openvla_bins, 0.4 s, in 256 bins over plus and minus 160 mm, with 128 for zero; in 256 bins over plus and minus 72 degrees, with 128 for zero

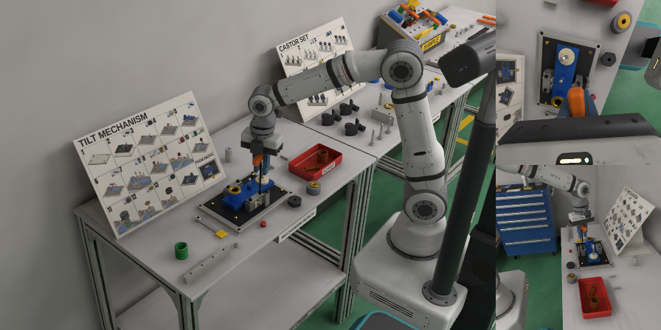R 38 12 1643, -1 82 57, 90 25 -35, 17. Camera 1081, 0 -82 -57

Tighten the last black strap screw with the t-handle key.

129 129 126 128 203 179 1
